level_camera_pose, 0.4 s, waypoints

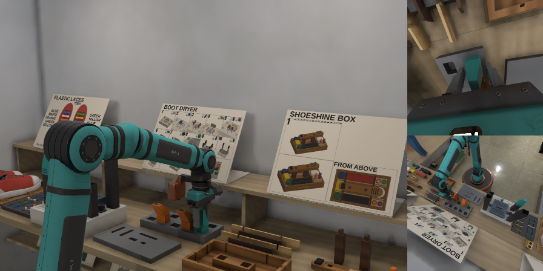R -9 609 1512, 0 100 0, -56 0 -83, 48. Camera 1461, 0 19 98, 100 0 0
R498652628500600500444500417048

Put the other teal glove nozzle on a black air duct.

R498657628499600499444499417048
